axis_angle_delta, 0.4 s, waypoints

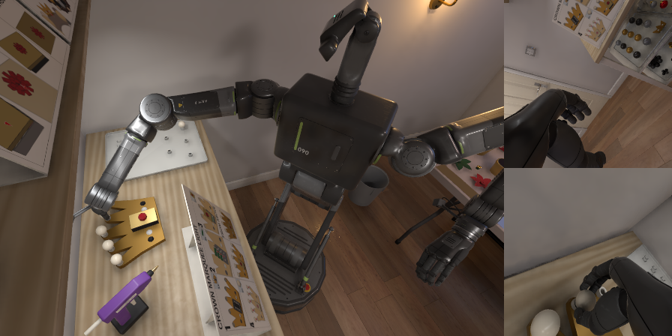R 486 -592 57, 1 -1 -100, -15 -99 1, 26, tips 17 26 124, 24 66 126, 6 68 125, -10 43 56, -22 42 51. L 114 434 162, 35 27 -89, -77 63 -11, 60, tips 15 -9 124, 21 -84 125, 4 -84 125, -12 -85 122, -27 -84 111. Base. Camera 632 90 896, -58 -31 -75, -53 85 5

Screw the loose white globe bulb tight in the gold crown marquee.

right position: -0.1 0.1 0.2; gripper: 2.9; thumb: 0.0 -0.2 0.0; index: 0.0 0.1 0.0; middle: 0.0 0.2 0.0; ring: 0.0 -0.1 0.0; little: 0.0 0.0 0.0
left position: 0.0 0.0 0.0; rotation: -0.98 0.20 -0.06 0.1; thumb: 0.0 0.0 0.0; index: 0.0 0.0 0.0; middle: 0.0 0.0 0.0; ring: 0.0 -0.1 0.0; little: -0.1 -0.3 -0.2
base: 0.0 0.0 0.0
